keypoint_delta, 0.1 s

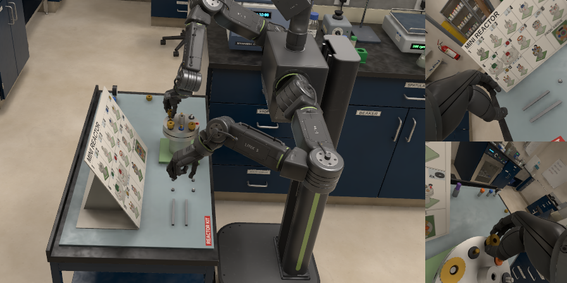R -70 978 1568, 0 100 0, -51 0 86, 21, tips 15 23 104, 20 56 105, 5 57 105, -9 36 47, -18 35 43. L -10 940 1163, 0 100 0, 100 0 4, 33, tips 12 -17 104, 20 -62 106, 5 -62 105, -8 -34 55, -18 -33 50. Base. Camera 1146, 5 57 82, 100 -8 0

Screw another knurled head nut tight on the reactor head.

R501499499518499513483499490t500499500i500501500m500502500r500500500l501499500 L501500500495499500504499500t500500500i500500500m500500500l500500500 B500500500
